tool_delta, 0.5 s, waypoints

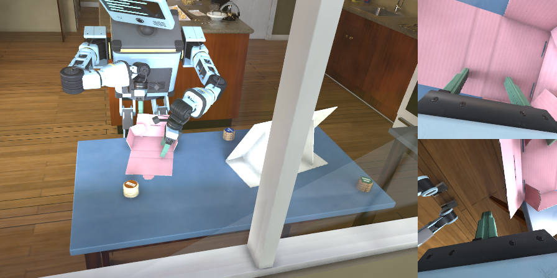R -265 827 1518, 2 97 -25, 4 -25 -97, 0. L -131 866 1279, -34 94 -3, -9 0 100, 80. Base. Camera 882, 4 53 85, 100 -8 0

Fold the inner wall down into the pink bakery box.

R541521506485499500501 L499501507500500500501 B500500500
